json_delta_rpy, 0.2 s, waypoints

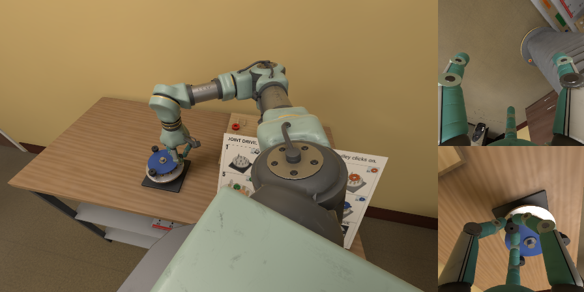R 414 -357 100, 0 0 -100, 52 86 0, 20, tips 0 -17 146, 19 0 145, -10 15 145. L 346 291 384, 0 0 -100, 0 -100 0, 142, tips 0 82 147, 71 -41 147, -71 -41 147. Base. Head -58 48. Camera 67 -68 632, 35 -57 -74, -85 -53 0

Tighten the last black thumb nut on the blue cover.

{"right": {"position": {"x": 0.2, "y": 0.9, "z": 0.6}, "rotation": {"roll": 0.1, "pitch": 0.0, "yaw": -0.4}, "grip": 0.16, "thumb": {"thumb_x": 0.0, "thumb_y": -2.5, "thumb_z": 0.0}, "index": {"index_x": 1.5, "index_y": 2.6, "index_z": 0.0}, "middle": {"middle_x": -3.1, "middle_y": 1.0, "middle_z": 0.0}}, "left": {"position": {"x": 0.0, "y": 0.2, "z": -0.1}, "rotation": {"roll": 0.0, "pitch": -0.1, "yaw": 0.0}}, "head": {"pan": 0.1, "tilt": 0.0}}
